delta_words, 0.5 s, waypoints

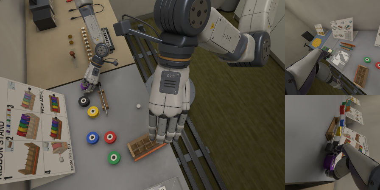R -346 793 493, -72 69 -10, 14 0 -99, 51, tips 15 13 124, 24 79 125, 6 79 125, -10 40 64, -21 39 58. L 25 377 152, 0 100 0, 17 0 98, 96, tips 15 12 123, 21 -106 124, 4 -106 125, -13 -107 122, -28 -104 102. Base. Camera 814, -3 88 47, 100 4 0

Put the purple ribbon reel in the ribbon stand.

R right 31 up 34 near 24 tipaway 1 ccw 1 tipright 7 close 16t500514499i500491500m500492499r500500494l501500496 L right 0 B500500500
